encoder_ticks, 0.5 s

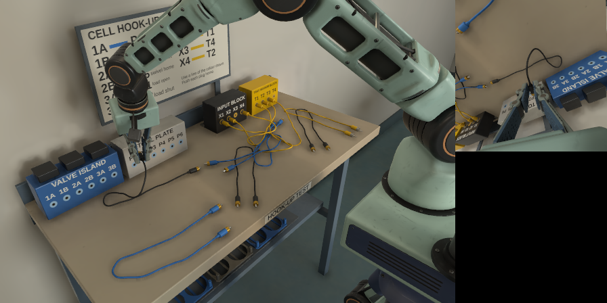R joints -48 45 -25 82 4 43 47, 607 274 131, 32 -11 -94, 31 95 -1, 13. Torso joints 412. Base. Camera -90 613 620, 61 -56 -55, -69 -72 -4
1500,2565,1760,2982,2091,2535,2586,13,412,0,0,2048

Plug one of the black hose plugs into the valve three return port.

1589,2669,1868,2875,2089,2474,2398,0,412,0,0,2048
